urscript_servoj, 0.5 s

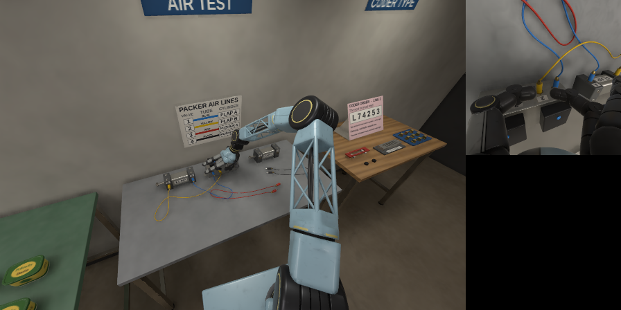R joints 31 59 39 89 -15 37 -95, 826 35 90, 10 39 -92, -14 92 37, 23, tips 0 -24 158, 30 125 157, 0 22 160, -30 125 157. Torso joints 606. Base. Camera 22 181 916, 73 -19 -65, -26 -97 0
servoj([0.5343, 1.0255, 0.6731, 1.5601, -0.2533, 0.6414, -1.6494])
rq_move(217)
set_thumb([0.000, -0.024, 0.158])
set_index([0.030, 0.125, 0.157])
set_middle([0.000, 0.022, 0.160])
set_ring([-0.030, 0.125, 0.157])
set_torso([0.606])
set_base([0.000, 0.000, 0.0000])

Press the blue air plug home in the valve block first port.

servoj([0.3051, 0.7967, 0.4346, 1.8057, -0.3816, 0.3084, -1.3894])
set_index([0.030, 0.125, 0.156])
set_ring([-0.030, 0.125, 0.156])
set_base([0.000, 0.000, -0.0003])
